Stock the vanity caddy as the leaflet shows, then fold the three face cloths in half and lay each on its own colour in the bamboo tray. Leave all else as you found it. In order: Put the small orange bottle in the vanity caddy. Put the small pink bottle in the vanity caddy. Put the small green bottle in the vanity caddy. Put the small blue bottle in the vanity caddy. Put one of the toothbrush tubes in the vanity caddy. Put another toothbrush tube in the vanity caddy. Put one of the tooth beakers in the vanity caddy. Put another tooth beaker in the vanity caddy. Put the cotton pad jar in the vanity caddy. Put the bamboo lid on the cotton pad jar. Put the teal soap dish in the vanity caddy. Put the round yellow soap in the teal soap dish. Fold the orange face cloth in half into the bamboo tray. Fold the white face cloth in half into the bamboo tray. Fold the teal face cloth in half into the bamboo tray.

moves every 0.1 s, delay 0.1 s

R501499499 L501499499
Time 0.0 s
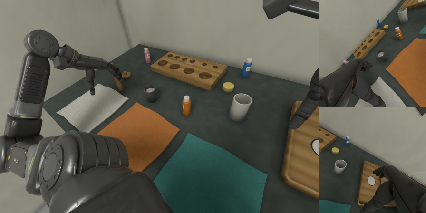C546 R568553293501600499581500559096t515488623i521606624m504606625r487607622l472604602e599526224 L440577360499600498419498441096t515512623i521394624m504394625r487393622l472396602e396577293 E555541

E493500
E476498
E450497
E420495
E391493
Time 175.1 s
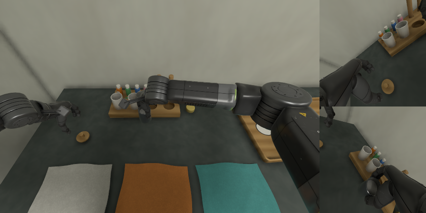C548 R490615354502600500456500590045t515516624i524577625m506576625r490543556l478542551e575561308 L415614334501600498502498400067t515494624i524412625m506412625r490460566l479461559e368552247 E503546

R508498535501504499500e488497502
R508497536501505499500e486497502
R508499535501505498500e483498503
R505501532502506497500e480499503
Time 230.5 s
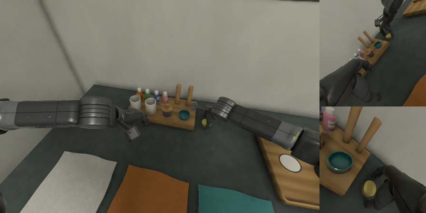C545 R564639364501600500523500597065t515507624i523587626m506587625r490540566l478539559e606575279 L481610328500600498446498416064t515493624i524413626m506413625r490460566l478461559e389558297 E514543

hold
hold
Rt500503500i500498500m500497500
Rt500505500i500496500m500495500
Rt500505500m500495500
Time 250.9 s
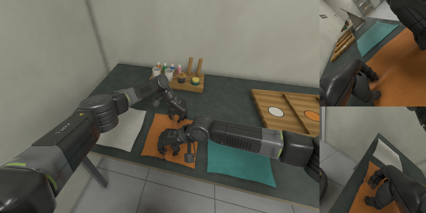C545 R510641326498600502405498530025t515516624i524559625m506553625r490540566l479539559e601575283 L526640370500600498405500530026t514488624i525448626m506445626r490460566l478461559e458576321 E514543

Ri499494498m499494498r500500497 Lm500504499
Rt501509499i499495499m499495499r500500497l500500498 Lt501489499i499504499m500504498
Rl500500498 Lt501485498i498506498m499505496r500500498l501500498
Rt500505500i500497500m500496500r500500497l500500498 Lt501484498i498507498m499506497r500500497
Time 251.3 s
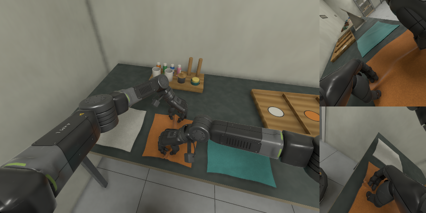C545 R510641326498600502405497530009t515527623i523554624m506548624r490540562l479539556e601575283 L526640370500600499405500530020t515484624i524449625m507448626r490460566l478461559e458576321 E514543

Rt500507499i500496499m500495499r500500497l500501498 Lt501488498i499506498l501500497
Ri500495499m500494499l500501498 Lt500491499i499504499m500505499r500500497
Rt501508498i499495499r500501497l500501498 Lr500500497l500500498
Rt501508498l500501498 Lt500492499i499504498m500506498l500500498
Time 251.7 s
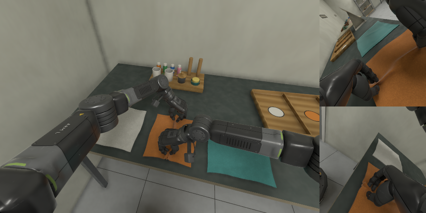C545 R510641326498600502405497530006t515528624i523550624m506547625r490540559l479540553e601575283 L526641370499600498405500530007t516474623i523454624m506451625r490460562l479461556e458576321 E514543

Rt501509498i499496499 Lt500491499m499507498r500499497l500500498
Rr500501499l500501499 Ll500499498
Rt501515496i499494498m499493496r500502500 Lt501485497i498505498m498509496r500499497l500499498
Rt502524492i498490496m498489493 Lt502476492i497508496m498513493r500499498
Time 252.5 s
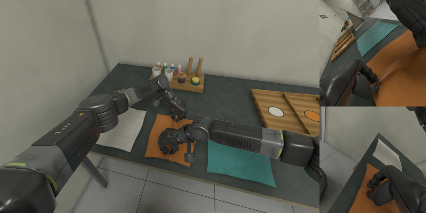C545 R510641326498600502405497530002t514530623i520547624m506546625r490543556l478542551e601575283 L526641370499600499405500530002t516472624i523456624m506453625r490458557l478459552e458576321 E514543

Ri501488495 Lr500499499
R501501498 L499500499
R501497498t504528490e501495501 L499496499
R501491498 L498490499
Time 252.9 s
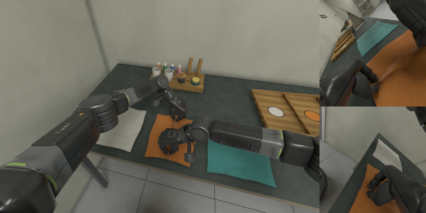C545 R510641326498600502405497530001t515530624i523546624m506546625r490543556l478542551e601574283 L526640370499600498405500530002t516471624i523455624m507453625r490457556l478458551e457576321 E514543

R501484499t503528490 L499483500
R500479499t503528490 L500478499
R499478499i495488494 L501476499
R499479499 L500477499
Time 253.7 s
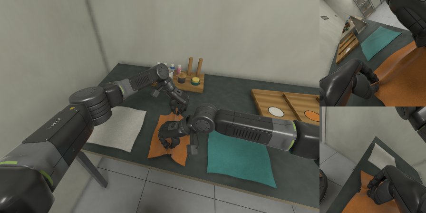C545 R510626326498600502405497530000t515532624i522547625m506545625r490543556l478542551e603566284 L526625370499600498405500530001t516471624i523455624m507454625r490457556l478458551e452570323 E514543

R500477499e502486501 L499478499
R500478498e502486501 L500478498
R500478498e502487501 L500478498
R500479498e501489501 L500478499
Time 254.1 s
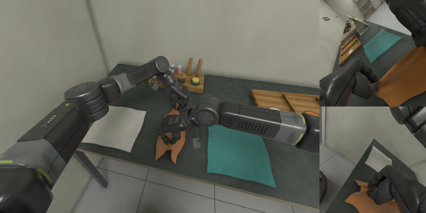C545 R510618326498600502405498530000t515532624i522547625m506545625r490543556l478542551e604561284 L526617370499600499405500530001t516471624i523455624m507454625r490457556l478458551e451566324 E514543

R500477499 L500478499
R500478499 L500478499
R500479500 L499478498
R499479500 L499477499
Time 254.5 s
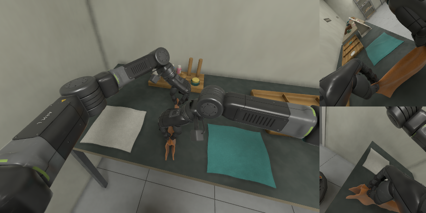C545 R510609326498600502405498530000t515532624i522547625m506545624r490543556l478542551e605556284 L526609370499600498405500530001t516471624i523455624m507454625r490457556l478458551e450562324 E514543

R499478499 L500477500e500486502
R499479498 L501479500e501487501
R501484498 L500484499e501491501
R500487499 L500488499e502495500
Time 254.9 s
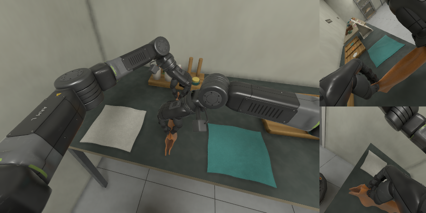C545 R510600326498600502405498530000t515532624i522547625m506545624r490543556l478542551e605552284 L526599370499600498405500530001t516471624i523455624m507454625r490457556l478458551e449556325 E514543

Le502498500
R500498499
hold
hold
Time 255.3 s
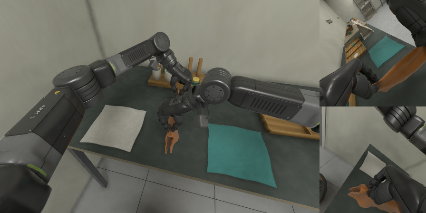C545 R510598326498600502405498530000t515532624i522547625m506545624r490543556l478542551e605551284 L525598370499600498405500530001t516471624i523455624m507454625r490457556l478458551e449556325 E514543

hold
hold
hold
hold
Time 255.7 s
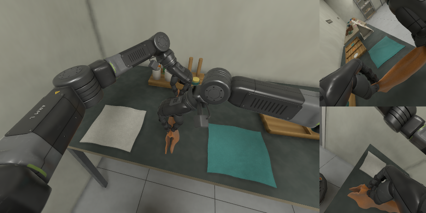C545 R510598326498600502405498530000t515532624i522547625m506545624r490543556l478542551e605551284 L526598370499600498405500530001t516471624i523455624m507454625r490457556l478458551e449556325 E514543

hold
hold
hold
hold
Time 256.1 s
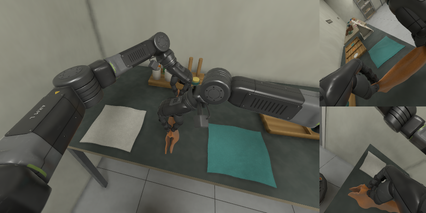C545 R510598326498600502405498530000t515532624i522547625m506545624r490543556l478542551e605551284 L525598370499600498405500530001t516471624i523455624m507454625r490457556l478458551e449556325 E514543

hold
hold
hold
hold
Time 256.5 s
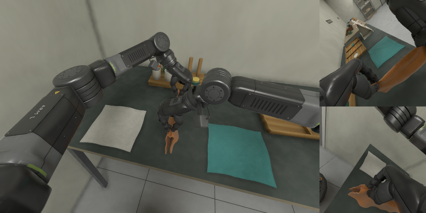C545 R510598326498600502405498530000t515532624i522547625m506545624r490543556l478542551e605551284 L525598370499600498405500530001t516471624i523455624m507454625r490457556l478458551e449556325 E514543

hold
hold
B502497500
B504492499
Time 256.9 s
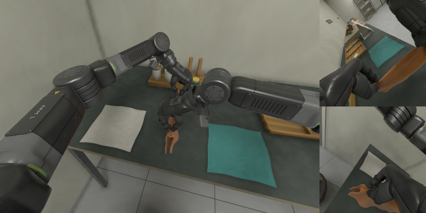C545 R510598326498600502405498530000t515532624i522547625m506545624r490543556l478542551e605551285 L525598370499600498405500530001t516471624i523455624m507454625r490457556l478458551e450556325 E514543

B508485498
B511479498
B514473497
B517467497
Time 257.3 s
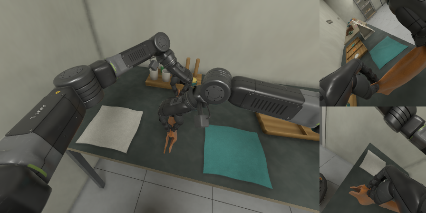C545 R511598326498600502405498530000t515532624i522547625m506545624r490543556l478542551e608552285 L526598370499600498405500530001t516471624i523455624m507454625r490457556l478458551e453556326 E514543

B520462496
B522457496
B524453495
B527448494
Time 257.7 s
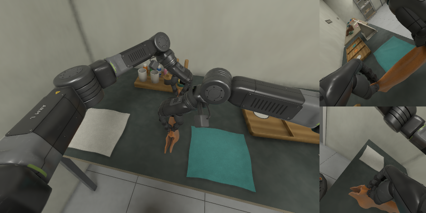C545 R511598326498600502405498530000t515532624i522547625m506545624r490543556l478542551e608551285 L526598370499600498405500530001t516471624i523455624m507454625r490457556l478458551e453556326 E514543

B529444494
B531441494
B532438493
B533435493
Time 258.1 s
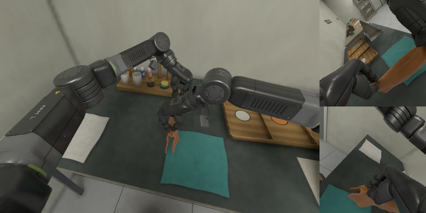C545 R511598326498600502405498530000t515532624i522547625m506545625r490543556l478542551e609551285 L526598370499600498405500530001t516471624i523455624m507454625r490457556l478458551e454556326 E514543

B534434493
B535433493
B535432492
B534432493
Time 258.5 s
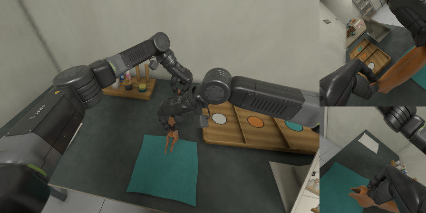C545 R510598326498600502405498530000t515532624i522547625m506545625r490543556l478542551e609551285 L526598370499600498405500530001t516471624i523455624m507454625r490457556l478458551e454556326 E514543

B534433493
B534434493
B533437493
B531439494
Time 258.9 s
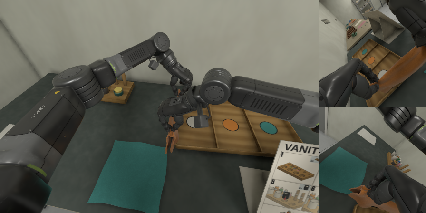C545 R510598326498600502405497530000t515532624i522547625m506545625r490543556l478542551e608551285 L525598370499600498405500530001t516471624i523455624m507454625r490457556l478458551e453556326 E514543

B530441494
B528446494
B526450494
B524453495
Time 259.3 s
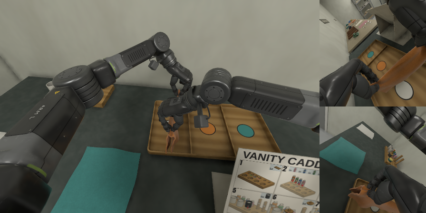C545 R510598326498600502405497530000t515532624i522547625m506545625r490543556l478542551e607551285 L525598369499600498405500530001t516471624i523455624m507454625r490457556l478458551e451556326 E514543

B522458496
B519464496
B516469497
B513475498
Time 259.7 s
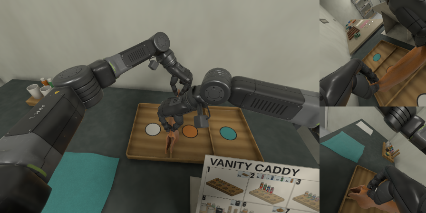C545 R510598326498600502405497530000t515532624i522547625m506545625r490543556l478542551e605551284 L525598369499600498405499530001t516471624i523455624m507454625r490457556l478458551e450556325 E514543

B510481498
B507487498
hold
hold
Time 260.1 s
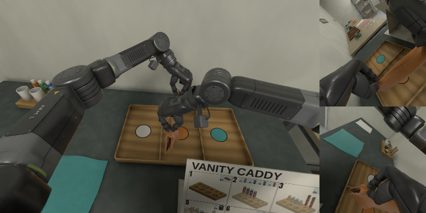C545 R510598326498600502405497530000t515532624i522547625m506545625r490543556l478542551e604551284 L525598369499600498405500530001t516471624i523455624m507454625r490457556l478458551e448556325 E514543

hold
hold
hold
hold
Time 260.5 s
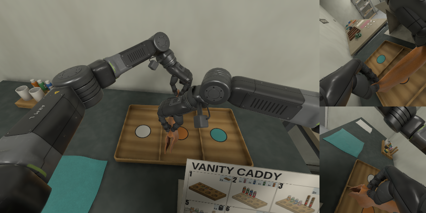C545 R510598326498600502405498530000t515532624i522547625m506545625r490543556l478542551e605551285 L526598370499600498405500530001t516471624i523455624m507454625r490457556l478458551e450556325 E514543

hold
hold
hold
hold
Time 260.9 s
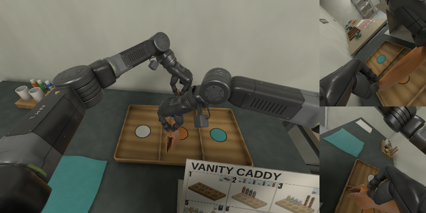C545 R510598326498600502405498530000t515532624i522547625m506545625r490543556l478542551e605551284 L525598370499600498405500530001t516471624i523455624m507454625r490457556l478458551e449556325 E514543

hold
hold
hold
hold
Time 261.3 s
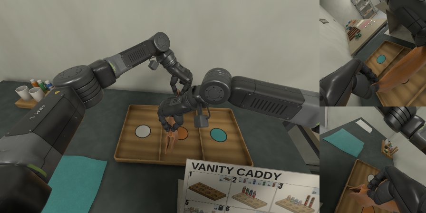C545 R510598326498600502405498530000t515532624i522547625m506545625r490543556l478542551e605551284 L525598370499600498405500530001t516471624i523455624m507454625r490457556l478458551e449556325 E514543

hold
hold
hold
hold
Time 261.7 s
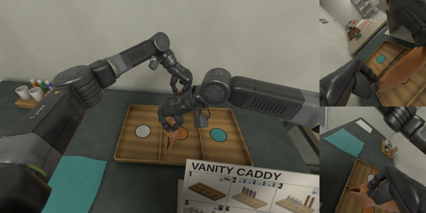C545 R510598326498600502405498530000t515532624i522547625m506545625r490543556l478542551e605551284 L525598370499600498405500530001t516471624i523455624m507454625r490457556l478458551e449556325 E514543

hold
hold
hold
hold
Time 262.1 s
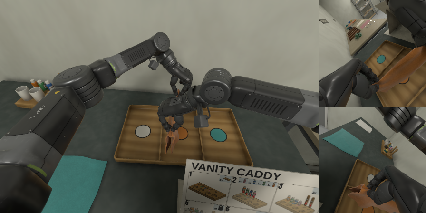C545 R510598326498600502405498530000t515532624i522547625m506545625r490543556l478542551e605551284 L525598370499600498405500530001t516471624i523455624m507454625r490457556l478458551e449556325 E514543

hold
hold
hold
hold
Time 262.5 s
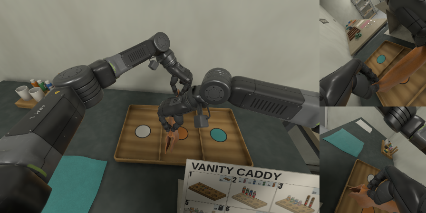C545 R510598326498600502405498530000t515532624i522547625m506545625r490543556l478542551e605551284 L525598370499600498405500530001t516471624i523455624m507454625r490457556l478458551e449556325 E514543

hold
Re500490500
Re499477500
Re497468500
Re495467500
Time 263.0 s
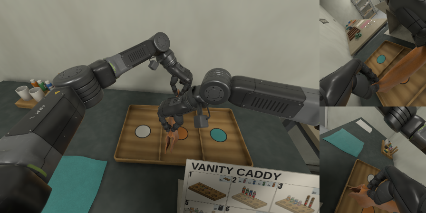C545 R510599326498600502405498530000t515532624i522547625m506545625r490543556l478542551e604544284 L525598370499600498405500530001t516471624i523455624m507454625r490457556l478458551e449556325 E514543

Re494469500
Re493473499
hold
hold
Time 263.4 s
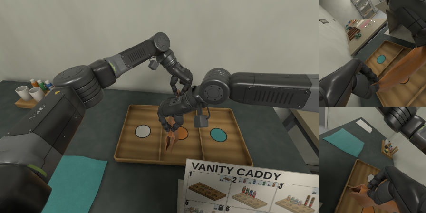C545 R510598326498600502405498530000t515532624i522547625m506545625r490543556l478542551e602532284 L525597369499600498405500530001t516471624i523455624m507454625r490457556l478458551e449556325 E514543

hold
hold
hold
hold
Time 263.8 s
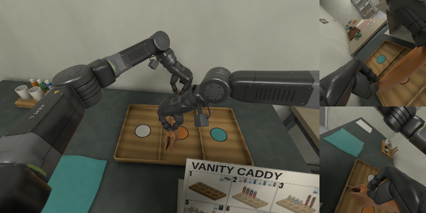C545 R510598326498600502405498530000t515532624i522547625m506545625r490543556l478542551e602532284 L525597369499600498405500530001t516471624i523455624m507454625r490457556l478458551e449555325 E514543

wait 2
R505499499500499500500 L504499500500498500500
R511500500500497500500 L508499502500496500500
R518500501500495500500 L513500504500494500500
R521500501500493500500 L516501505501492500500
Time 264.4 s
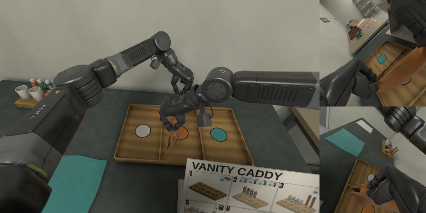C545 R513598326498600502404498528000t515532624i522547625m506545625r490543556l478542551e605535282 L528597370499600498404500526001t516471624i523455624m507454625r490457556l478458551e452555325 E514543

R523502501500492500500e514512492 L517502504501491500500
R522503500500492500500 L517504503501490500500
R522504500500492500500 L516505503501490499500
R522504500500492500500 L516507501501490499500
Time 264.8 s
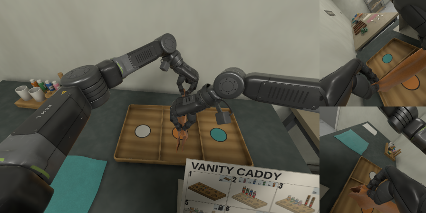C545 R522599327498600502401497517000t515532624i522547625m506545624r490543556l478542551e611541279 L534599373499600499401500513001t516471624i523455624m507454625r490457556l478458551e455556325 E514543

R523505499500493500500 L516508500
R523507499500494500500 L516509499500497500500
R522509498500496500500 L516509499
R520512498e509506492 L514510499
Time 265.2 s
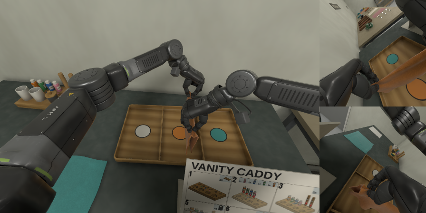C545 R531602327497600502400497507000t516532624i522548625m506545624r490543556l478542551e616546275 L541603373500600498400500505001t516471624i523455624m507454625r490457556l478458551e461558324 E514543

R517513498 L513511498e517503497
R515515498 L511512498
R511513498 L508508498
R507511498 L505507497
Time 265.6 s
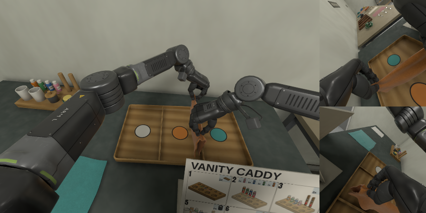C545 R539608327497600502400497506000t516532624i522548625m506545624r490543556l478542551e619548272 L547608373500600499400500505001t516471624i523455624m507454625r490457556l478458551e466560323 E514543

R503504499 L502502498
hold
L499499499
hold
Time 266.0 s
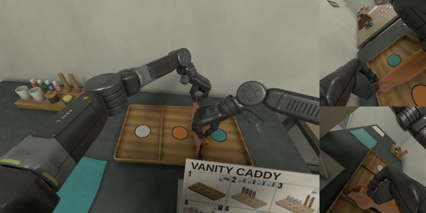C545 R540611327497600502400497506000t516532624i522548625m506545624r490543556l478542551e619549272 L548610372500600499400500505001t516471624i523455624m507454625r490457556l478458551e467560323 E514543

R499499499
hold
L499498499
L498498499
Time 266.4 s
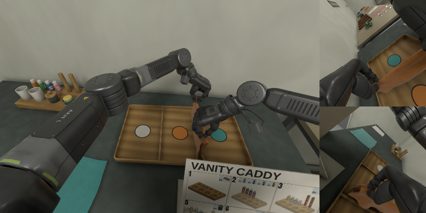C545 R540611327497600502400497506000t516532624i522548625m506545624r490543556l478542551e619549272 L548610373500600499400500505001t516471624i523455624m507454625r490457556l478458551e467560323 E514543

hold
hold
hold
hold
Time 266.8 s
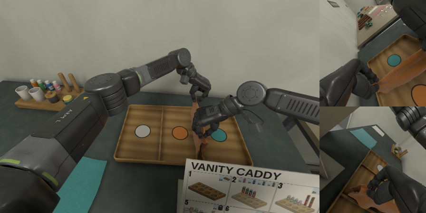C545 R540611327497600502400497506000t516532624i522548625m506545624r490543556l478542551e619549272 L548610373500600499400500505001t516471624i523455624m507454625r490457556l478458551e467560323 E514543

hold
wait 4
Re498491502
Re495480504
Re493474505 L499498499
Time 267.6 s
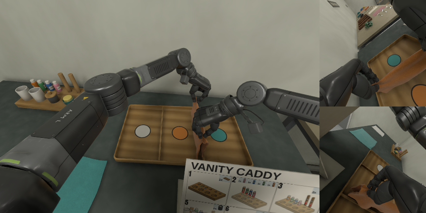C545 R540610327497600502400497506000t516532624i522548625m506545624r490543556l478542551e618545272 L548610373500600499400500505001t516471624i523455624m507454625r490457556l478458551e467560323 E514543

Re492474505
Re492476505
Re490476504
hold
